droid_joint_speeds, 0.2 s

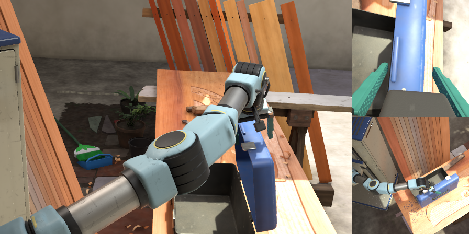R joints 22 70 83 43 -72 68 -26, 988 -95 340, 49 18 -85, 67 -70 24, 80. Torso joints 705. Camera -101 -798 915, 68 62 -38, 69 -72 5

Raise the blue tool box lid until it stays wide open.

[0.19, 0.17, 0.15, -0.15, 0.17, -0.38, -0.07, 0.00, 0.000]
